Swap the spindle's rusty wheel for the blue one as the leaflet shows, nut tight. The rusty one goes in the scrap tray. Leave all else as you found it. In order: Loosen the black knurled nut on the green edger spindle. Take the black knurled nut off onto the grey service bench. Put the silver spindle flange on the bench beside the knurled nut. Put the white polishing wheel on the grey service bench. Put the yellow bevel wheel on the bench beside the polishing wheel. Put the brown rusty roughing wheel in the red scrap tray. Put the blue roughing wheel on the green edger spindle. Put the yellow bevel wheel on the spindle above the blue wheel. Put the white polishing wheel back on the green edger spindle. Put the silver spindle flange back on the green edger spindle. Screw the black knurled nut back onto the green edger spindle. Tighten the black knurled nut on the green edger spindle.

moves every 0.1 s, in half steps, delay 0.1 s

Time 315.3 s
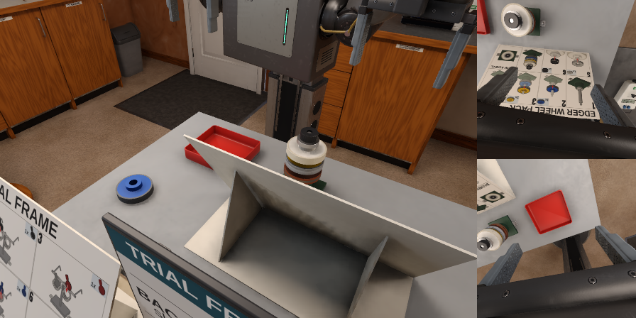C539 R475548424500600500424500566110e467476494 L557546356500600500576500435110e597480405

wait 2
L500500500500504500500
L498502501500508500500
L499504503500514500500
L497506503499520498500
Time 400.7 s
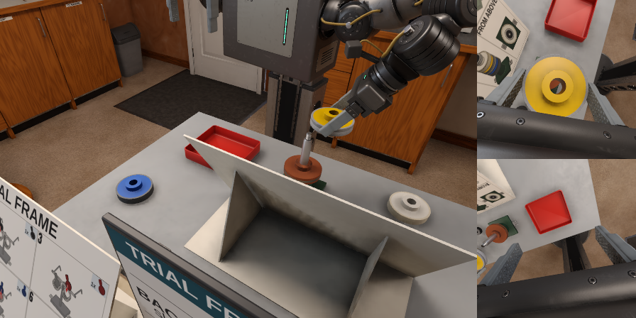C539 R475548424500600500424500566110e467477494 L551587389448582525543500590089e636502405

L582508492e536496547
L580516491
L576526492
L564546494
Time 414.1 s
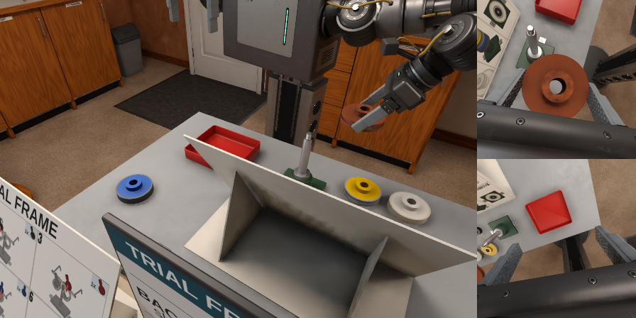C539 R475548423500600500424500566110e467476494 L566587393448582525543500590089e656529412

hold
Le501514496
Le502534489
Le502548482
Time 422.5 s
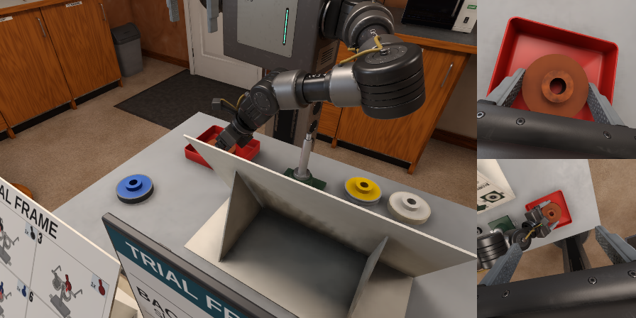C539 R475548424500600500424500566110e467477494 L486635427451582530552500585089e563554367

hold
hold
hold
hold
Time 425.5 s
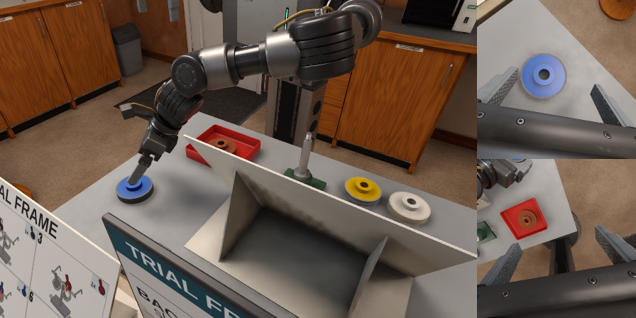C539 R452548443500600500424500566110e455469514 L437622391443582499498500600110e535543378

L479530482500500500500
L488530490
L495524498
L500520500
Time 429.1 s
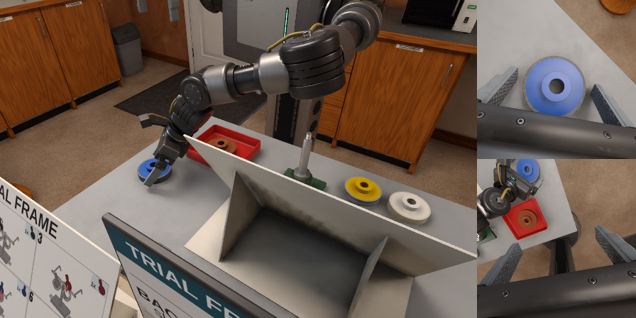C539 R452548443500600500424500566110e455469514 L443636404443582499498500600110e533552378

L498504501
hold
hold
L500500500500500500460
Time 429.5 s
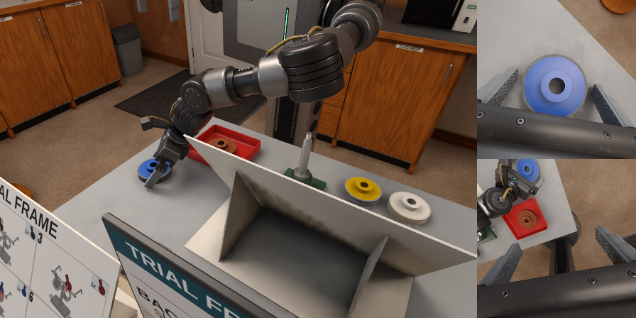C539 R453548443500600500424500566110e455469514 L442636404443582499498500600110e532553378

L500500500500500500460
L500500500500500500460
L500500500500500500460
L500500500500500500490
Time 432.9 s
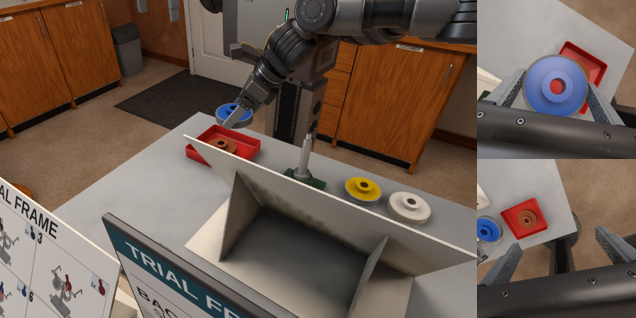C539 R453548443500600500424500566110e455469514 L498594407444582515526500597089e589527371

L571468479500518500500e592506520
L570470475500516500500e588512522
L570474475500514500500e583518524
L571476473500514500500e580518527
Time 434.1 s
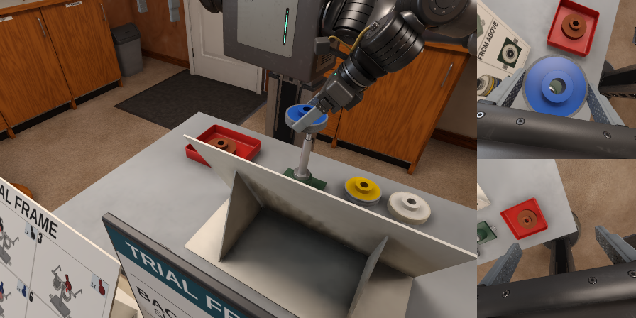C539 R453548443500600500424500566110e455469514 L536587391448582525544500590089e633539384

L511522494
L504518499
L500508500
hold
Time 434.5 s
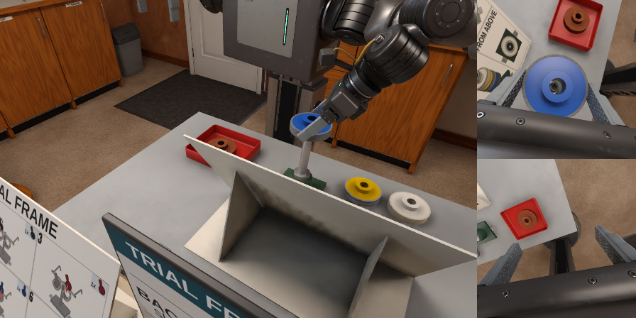C539 R453548443500600500424500566110e455469514 L538591389448582525544500590089e635542385

L500498500
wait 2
L500502500
L500506500
L500512500
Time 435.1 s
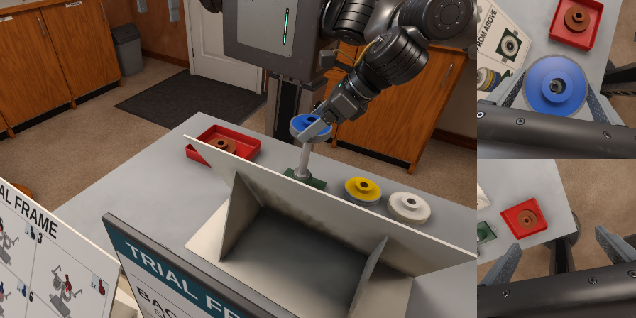C539 R453548443500600500424500566110e455469514 L538592389448582525544500590089e635542385

L501516502
L501518502
L501518502
L501518502
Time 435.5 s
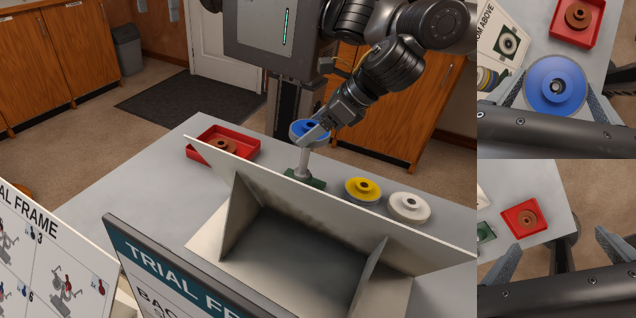C539 R453548443500600500424500566110e455469514 L538595389448582525544500590089e635544385

L501518502
L500514500
L502514499
hold
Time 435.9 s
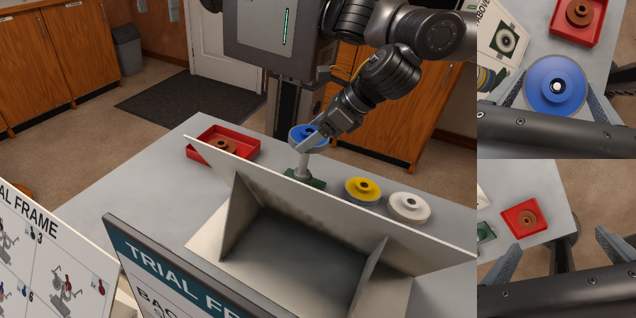C539 R453548443500600500424500566110e455469514 L538599389448582525544500590089e635545384

L501502502
hold
hold
L500504500
L500510500
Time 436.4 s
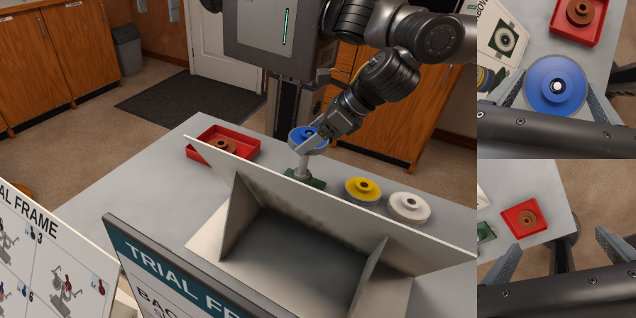C539 R453548443500600500424500566110e455469514 L538600389448582525544500590089e635545385

L502518499
L502522499
L501524502
L501526502
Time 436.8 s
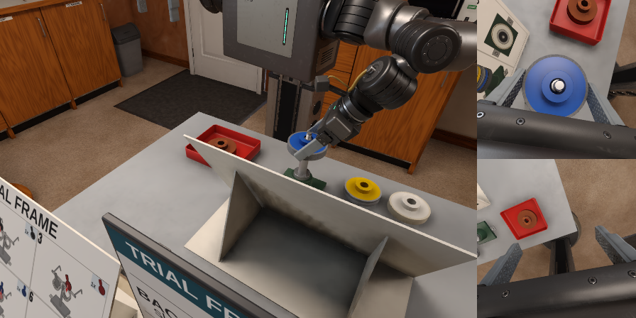C539 R452548443500600500424500566110e455469514 L538604389448582525544500590089e635546384

L501526502
L500526500
L500526500e496500499
L500526500
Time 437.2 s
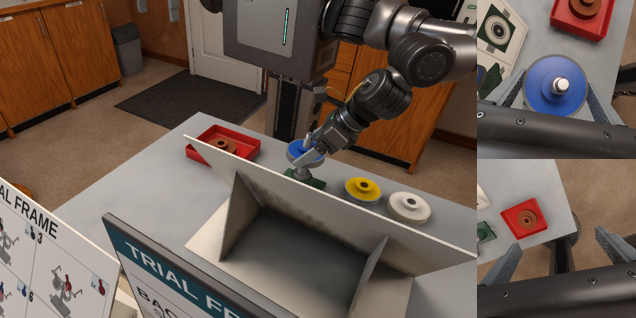C539 R453548443500600500424500566110e455469514 L538610389448582525544500590089e635548384

L500524500
L502524499
L502524499
L500522500
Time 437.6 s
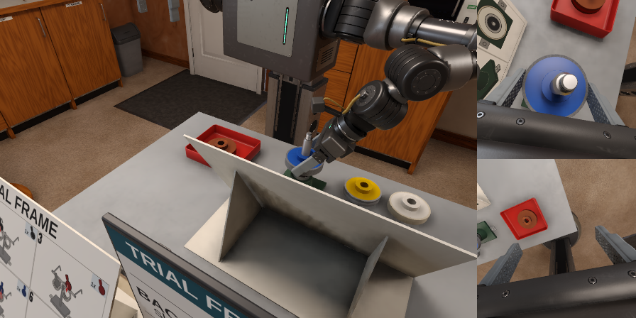C539 R453548443500600500424500566110e455469514 L538615389448582525544500590089e634548384

L500520500
L501516502
L501512502
L500510500
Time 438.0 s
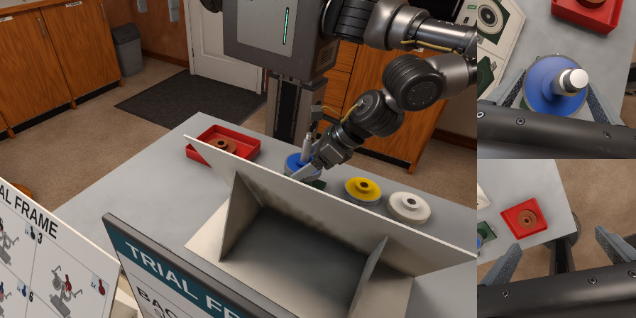C539 R453548443500600500424500566110e455469514 L538620389448582525544500590089e634550383

L500506500
L500504500
L501502502
hold
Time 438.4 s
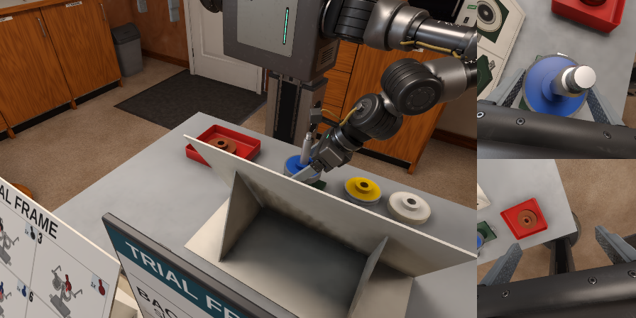C539 R453548443500600500424500566110e455469514 L538621389448582525544500590089e634550383

hold
hold
L500498500
L500502500500500500521
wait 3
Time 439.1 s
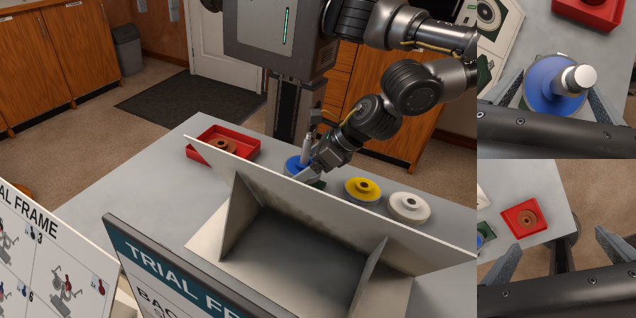C539 R453548443500600500424500566110e455469514 L538622389448582525544500590102e634550383

hold
hold
L509498497
L520498491
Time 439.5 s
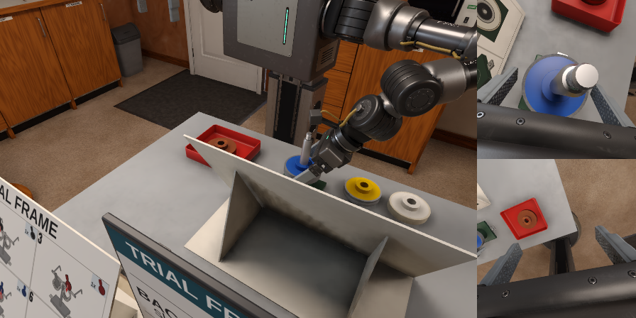C539 R453548443500600500424500566110e455469514 L538622389448582525544500590110e634550383

L534496483
L543496478
L554496474
L564494471
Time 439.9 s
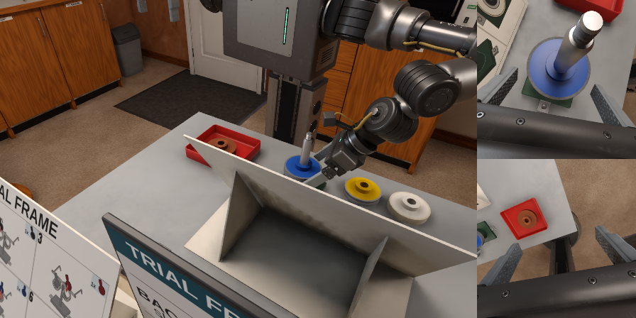C539 R453548443500600500424500566110e455469514 L545621386448582525544500590110e639552387

L575494473
L580496480
L580498497e547532547
L574500512
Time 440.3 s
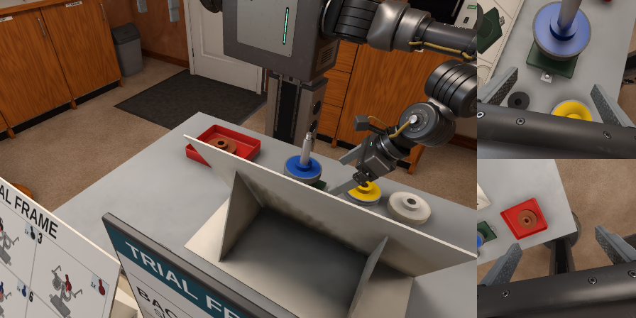C539 R453548443500600500424500566110e455469514 L560620381448582525544500590110e648556395

L566502519
L559508522
L547518517
L534528513
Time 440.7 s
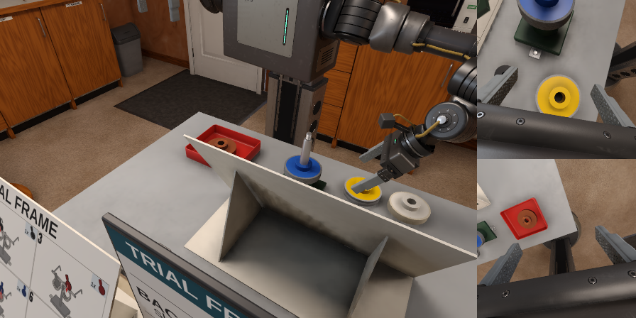C539 R453548443500600500424500566110e455469514 L573621385448582525544500590110e656562406

L522532507
L510532505
L503524503
L500516500
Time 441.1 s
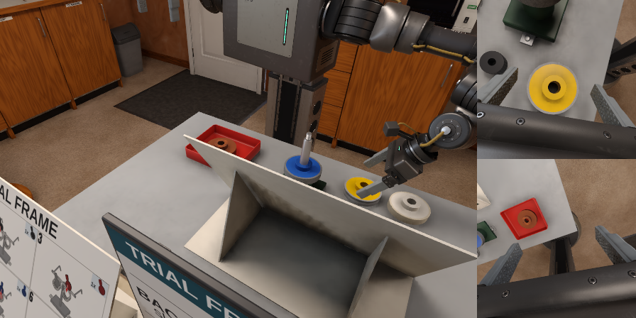C539 R453548443500600500424500566110e455469514 L577628386448582525544500590110e659564410

L500510500
L500504500
hold
hold
hold
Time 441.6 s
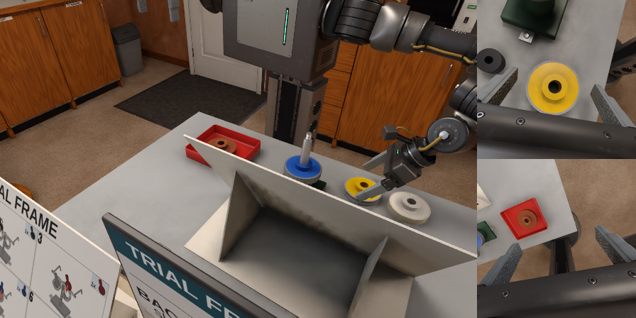C539 R453548443500600500424500566110e455469514 L577629386448582525544500590110e659563409

L500504500
L498510501
L498518501
L499524503
L501526502
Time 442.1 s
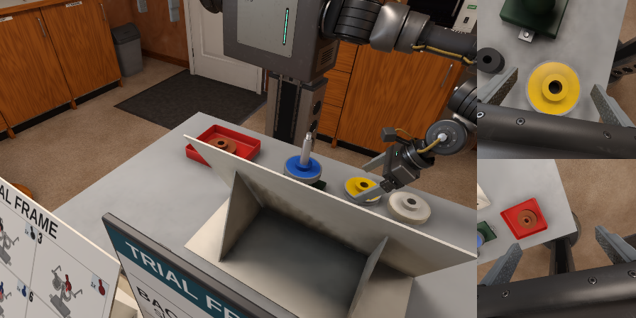C539 R453548443500600500424500566110e455469514 L577631386448582525544500590110e659563409

L500524500
L500520500
L498514501
L500508500
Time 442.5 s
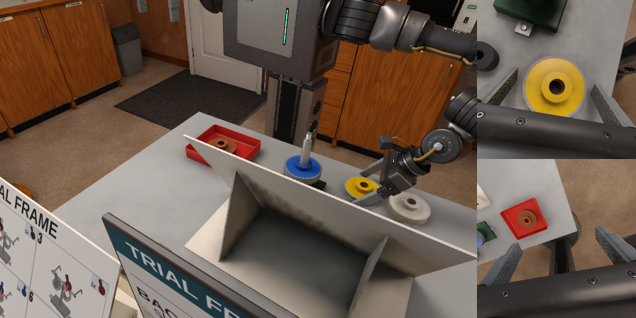C539 R453548443500600500424500566110e455469514 L577636386448582525544500590110e658563408

L500502500
L500502500
L500502500500500500460
L500502500500500500460
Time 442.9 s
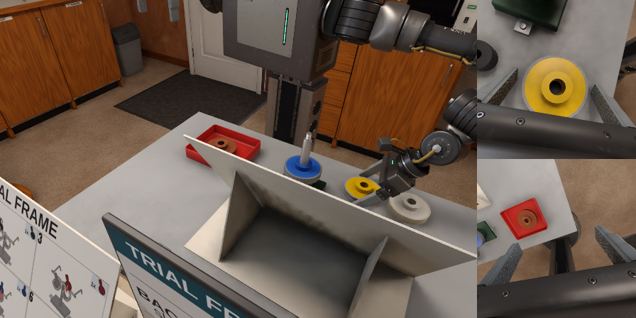C539 R453548443500600500424500566110e455469514 L577636386448582525544500590110e658563408

L500502500500500500460
L498502501500500500460
L498502501499500498490
L498502501499500498490
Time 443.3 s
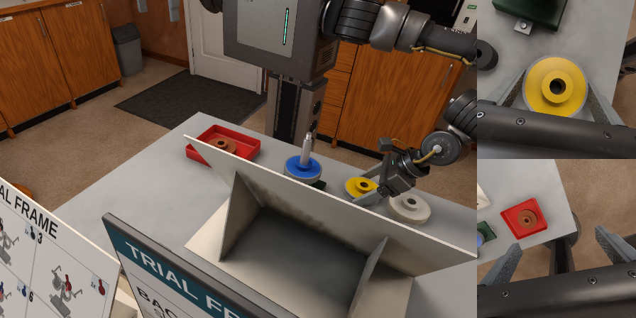C539 R453548443500600500424500566110e455469514 L577636386448582525544500590089e658563408

L498502501500500500490
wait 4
L499492503
L499478503
L501460502
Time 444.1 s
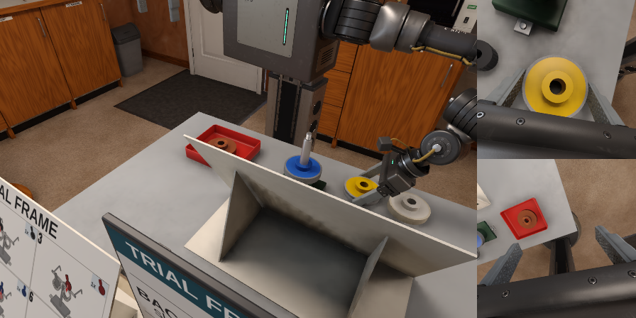C539 R453548443500600500424500566110e455469514 L577636386448582525544500590089e658563408

L500448500
L501434502
L498424501
L498420501e502484499
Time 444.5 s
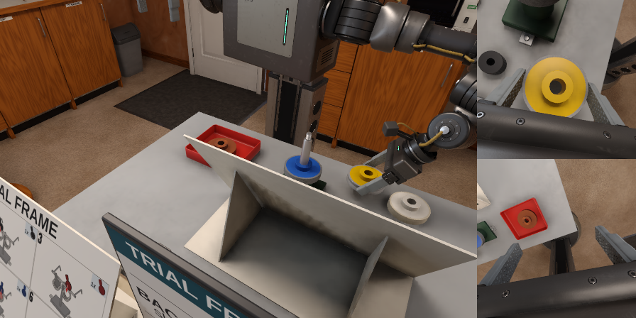C539 R453548443500600500424500566110e455469514 L577625386448582525544500590089e659563410

L498420501e501476496
L498420501e499472496
L496420501e496472495
L494422500e496470489
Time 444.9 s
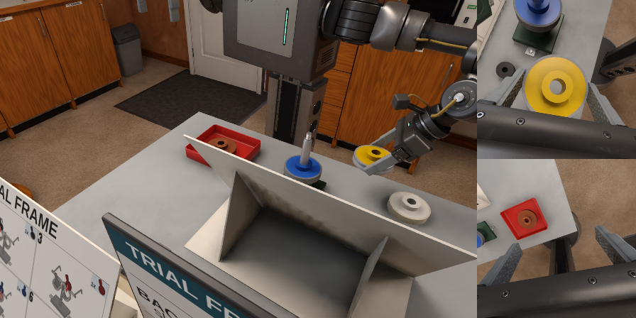C539 R453548443500600500424500566110e455469514 L577609386448582525544500590089e659559409

L490424501e493474486
L479424501e486476478
L469428503
L455440503
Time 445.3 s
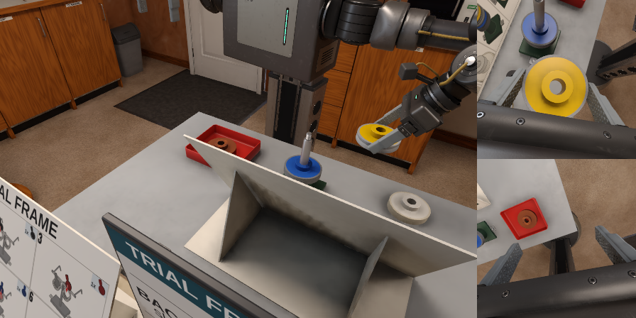C539 R453548443500600500424500566110e455469514 L574594386448582525543500590089e658553407

L444452503
L432470505
L426482507
L423492511
